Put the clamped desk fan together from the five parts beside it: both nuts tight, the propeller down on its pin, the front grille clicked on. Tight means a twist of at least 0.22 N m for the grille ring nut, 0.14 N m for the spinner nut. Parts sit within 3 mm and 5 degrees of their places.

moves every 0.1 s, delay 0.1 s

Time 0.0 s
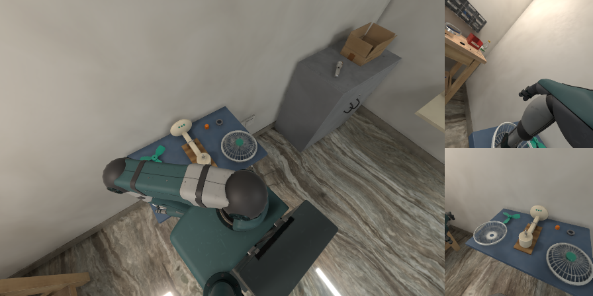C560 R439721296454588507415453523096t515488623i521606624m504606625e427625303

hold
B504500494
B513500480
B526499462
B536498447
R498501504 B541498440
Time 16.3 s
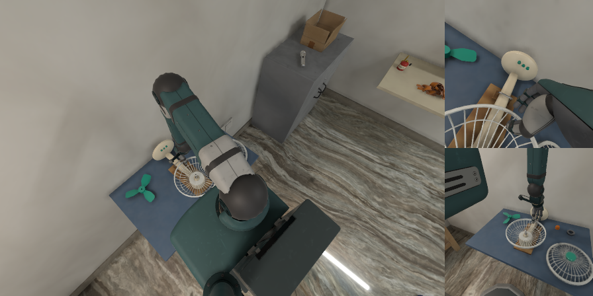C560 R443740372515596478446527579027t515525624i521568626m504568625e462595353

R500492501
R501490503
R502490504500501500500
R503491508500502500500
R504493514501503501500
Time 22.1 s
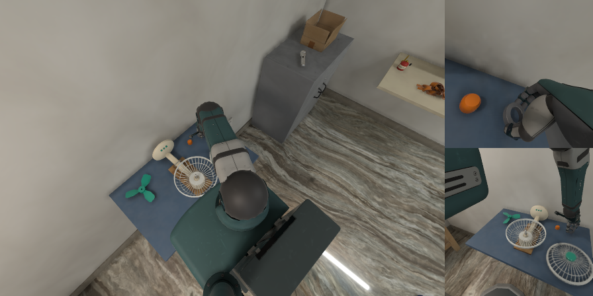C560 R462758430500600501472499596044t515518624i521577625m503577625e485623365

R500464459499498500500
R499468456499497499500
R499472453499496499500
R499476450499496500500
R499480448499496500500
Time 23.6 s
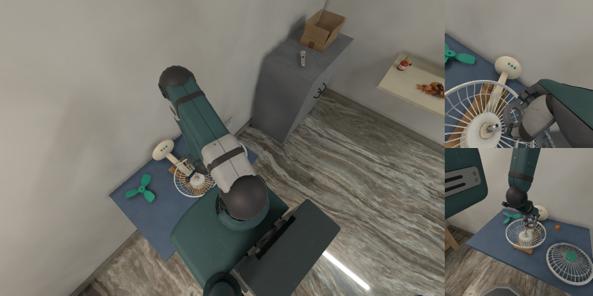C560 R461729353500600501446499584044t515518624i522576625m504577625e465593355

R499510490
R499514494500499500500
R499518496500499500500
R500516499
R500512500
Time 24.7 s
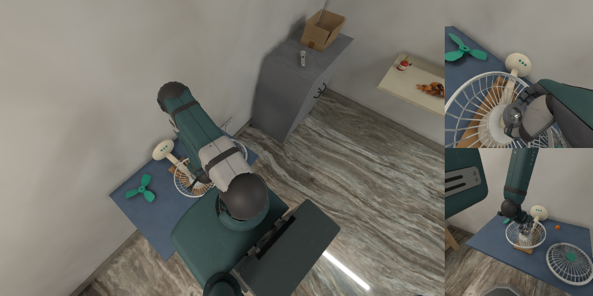C560 R461739349500600500444500583044t515518624i522576625m504577625e462604355

R501507499501499499500t503531492
R501509499501498499500
R501508499
R501507499
R500505500
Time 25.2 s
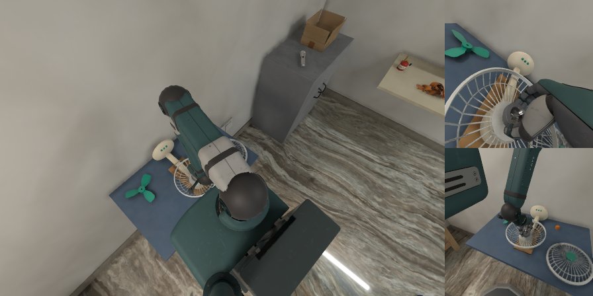C560 R462743349501600501443500582044t515517624i522576625m504576625e462608355

R500504500
R500503500
R500502500
hold
hold
R499502494500498500500t501517497i499490498m500494498
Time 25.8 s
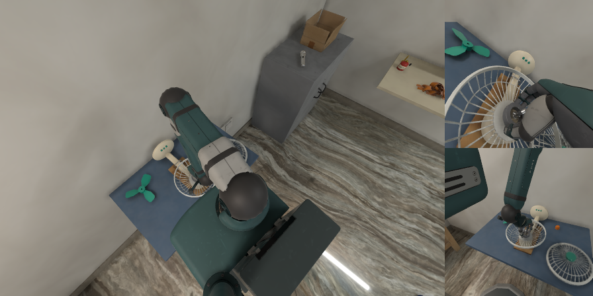C560 R461744349501600501442500582044t515517624i522576625m504576625e462609355

R500503490t500501500i500500501m500499500
R511503494499504500500t502497500i500502500m500501500
R522503502499509500500t503494500i500503500m501501500
R524502511499510500500t501491500i499502499m501502499
R516502518499509500500t500495500m501503500
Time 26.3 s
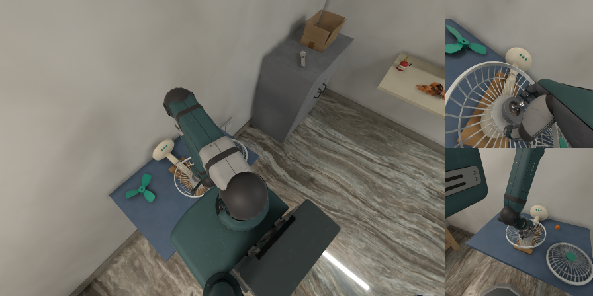C560 R468744350500600501450499586055t515513624i522585625m504581625e467611358

R497501516499503500500i499498500m500501500
R479500509500496500500i499498500
R470499495500490500500t500501500
R469499483500487500500i500499500
R477500477500489500500t505507501
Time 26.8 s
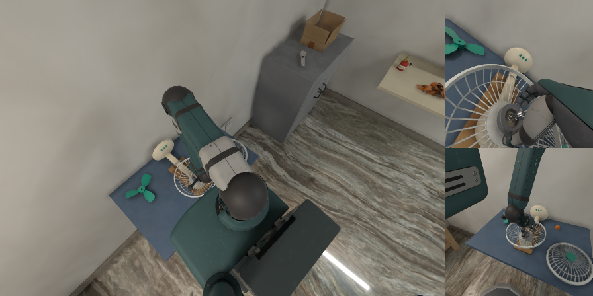C560 R458745351501600500442500582063t512504624i521582625m504582625e460609354

R489500476500492500500t505510501
R506500482500498501500t502505500
R520500494500505501500t500501500
R528500507500510500500t499499500
R530501516499513500500
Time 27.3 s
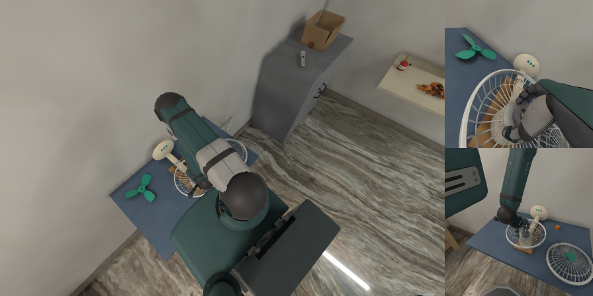C560 R464745347500600501445499583060t515512624i522587625m505588626e461612354

R526501520499512500500m499492499
R517500521500508500500i499492501m500494500
R498500517500501499500m500499500
R480500510500495499500i500499500
R470500496500491500500
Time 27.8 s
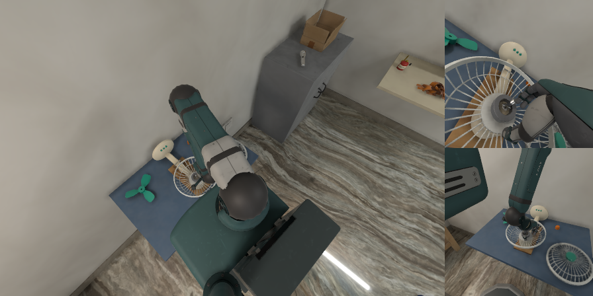C560 R463745354501600500448501585058t511508624i521581626m504581625e467609358

R468500483500488500500
R476500476501489500500t506507500
R489500476500492501500t505510500
R507500483500499501500t502505500
R520500494500505501500t500501500
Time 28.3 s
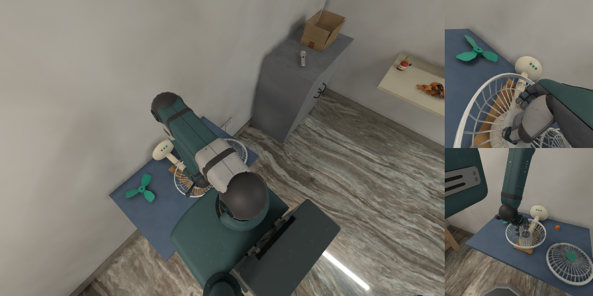C560 R457745344500600500438500578053t516513624i521582625m504582625e457611351

R528501507500510500500t499499500
R530501516499512499500
R526501520499512499500m499492499
R516500521500509500500i499492500m500494499
R497500517500502500500i499494500m500499500
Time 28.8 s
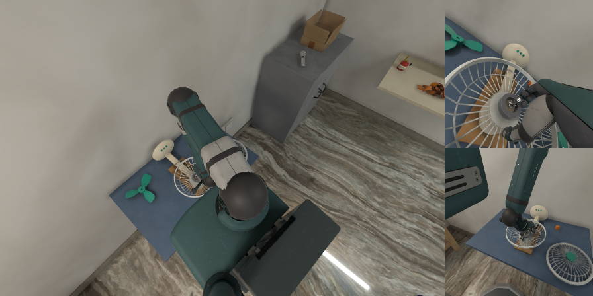C560 R468745352500600500453500588055t515512624i521582625m504581625e468611359

R480500510500495499500i500499500
R471500495500490499500
R469500483500488500500
R476500477501489501500t506507501i500501500
R489500476500492501500t505509500
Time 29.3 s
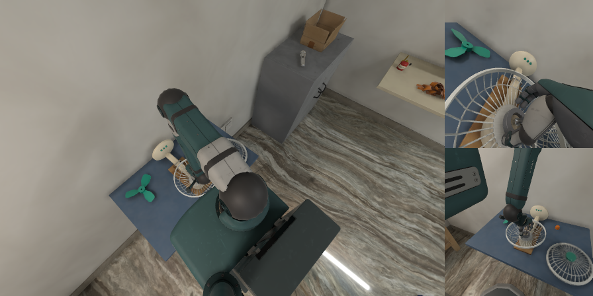C560 R456745347500600501438500578056t515510624i521581625m504581625e458610352

R506500483500498500500t502505500
R520500494500505500500t500501500
R528500507500510500500t499499500
R530501516499513500500
R526501520499512500500m499492499
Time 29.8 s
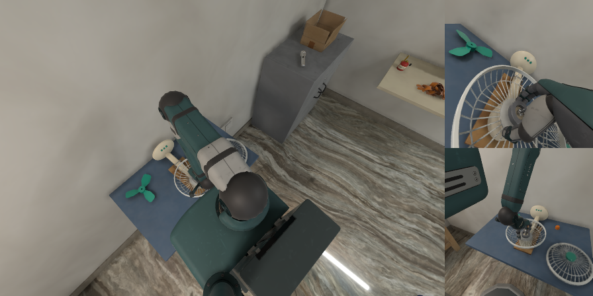C560 R465745347500600500447500585060t516512624i522588625m504586625e464612356

R516500521500508500500i499492500m499494499
R497500517500502500500i499494500m500499500
R480500510500496500500i500499500
R471500496500490499500
R469500483500487500500m500501500
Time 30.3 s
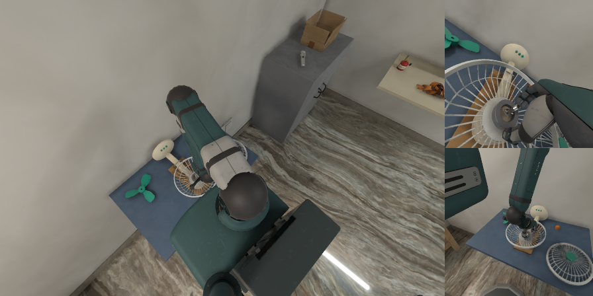C560 R460745352501600500444501583062t510504624i521581625m504581625e463610356

R476500476501489500500
R489500476500492501500t505510501
R506500483500499500500t502505500
R520500494500505501500t500501500
R528500507500510500500t499499500
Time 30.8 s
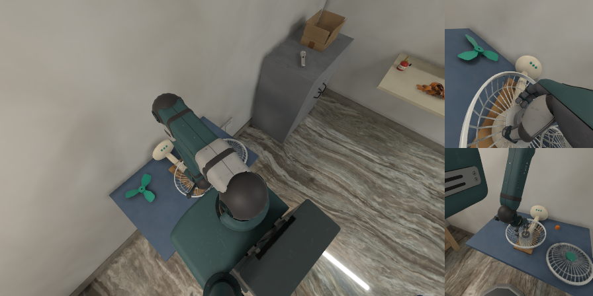C560 R461745345500600501441499581057t516513624i521582625m505589626e458612352

R530501516499512500500
R526501520499512499500m499491500
R516500521500508500500i498492500m500493500
R497500518500502500500i499493500m500499500
R480500510500496500500i500499500
